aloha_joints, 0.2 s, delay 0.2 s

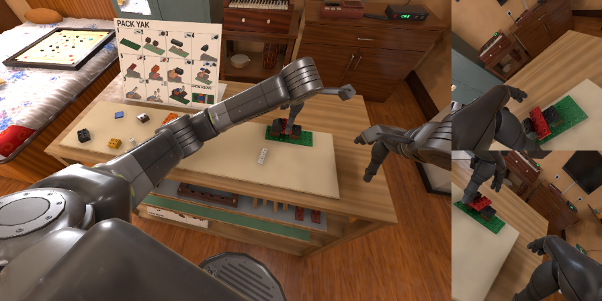R joints 99 47 -100 115 -123 63 -116, 501 -139 111, 0 0 -100, 97 24 0, 96, tips 15 -12 123, 21 106 124, 4 106 125, -13 107 122, -28 104 102. L joints 62 15 -51 93 21 -101 60, 574 78 101, 0 0 -100, -97 -24 0, 96, tips 15 11 123, 24 -105 124, 6 -104 125, -10 -41 65, -22 -39 59. Torso joints 253. Base. Head 28 50. Camera 98 35 532, 51 30 -81, 47 -88 -4
[1.086, 0.265, -0.888, 1.623, 0.361, -1.771, 1.049, 1.00, 0.015, 0.011, 0.123, 0.024, -0.105, 0.124, 0.006, -0.104, 0.125, -0.010, -0.041, 0.065, -0.022, -0.039, 0.059, 1.728, 0.817, -1.748, 2.008, -2.153, 1.098, -2.020, 1.00, 0.015, -0.012, 0.123, 0.021, 0.106, 0.124, 0.004, 0.106, 0.125, -0.013, 0.107, 0.122, -0.028, 0.104, 0.102, 0.253, 0.000, 0.000, 0.000, 0.487, 0.871]

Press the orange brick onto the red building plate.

[0.995, 0.461, -0.803, 1.800, 0.431, -1.754, 0.981, 0.88, 0.015, 0.002, 0.124, 0.024, -0.098, 0.125, 0.006, -0.096, 0.125, -0.010, -0.041, 0.065, -0.021, -0.039, 0.060, 1.728, 0.817, -1.748, 2.009, -2.153, 1.099, -2.019, 1.00, 0.015, -0.012, 0.123, 0.021, 0.106, 0.124, 0.004, 0.106, 0.125, -0.013, 0.107, 0.122, -0.028, 0.104, 0.102, 0.253, 0.000, 0.000, 0.000, 0.487, 0.871]
